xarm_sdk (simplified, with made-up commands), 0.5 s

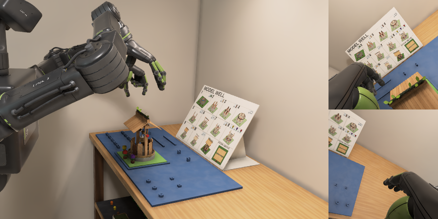R 426 9 393, 0 0 -100, 100 0 0, 96, tips 15 -12 123, 21 106 124, 4 106 125, -13 107 122, -28 104 102. L 438 360 289, 6 2 -100, -97 -24 -6, 33, tips 15 -14 124, 15 -80 126, 6 -44 74, -10 -41 66, -21 -40 59. Base. Camera 329 -1023 601, 16 95 -26, 99 -15 4
right.set_servo_cartesian([426.3, 8.5, 392.5, -179.9, 0.1, 90.0])
right.set_gripper_position(850)
right.move_thumb(15.0, -12.0, 123.1)
right.move_index(21.1, 105.6, 124.2)
right.move_middle(4.0, 106.2, 125.3)
right.move_ring(-12.5, 106.7, 121.6)
right.move_little(-28.1, 104.4, 102.2)
left.set_servo_cartesian([438.4, 360.0, 289.3, -176.7, 0.1, -76.1])
left.set_gripper_position(292)
left.move_thumb(14.5, -13.9, 124.3)
left.move_index(15.1, -79.9, 125.5)
left.move_middle(6.4, -43.8, 74.4)
left.move_ring(-9.9, -40.5, 66.1)
left.move_little(-21.2, -39.6, 59.4)
base.move(0.0, 0.0, 0.0)

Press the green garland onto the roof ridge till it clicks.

right.set_servo_cartesian([426.3, 8.7, 392.6, -179.9, 0.1, 90.0])
right.move_thumb(14.9, -11.9, 123.1)
left.set_servo_cartesian([386.6, 388.2, 329.4, -177.0, 0.2, -74.9])
left.set_gripper_position(560)
left.move_thumb(15.0, 6.3, 124.1)
left.move_index(15.0, -99.5, 125.3)
left.move_middle(6.3, -43.9, 74.3)
left.move_ring(-9.9, -40.5, 66.3)
left.move_little(-21.0, -39.6, 59.4)
base.move(0.0, -0.1, 0.0)
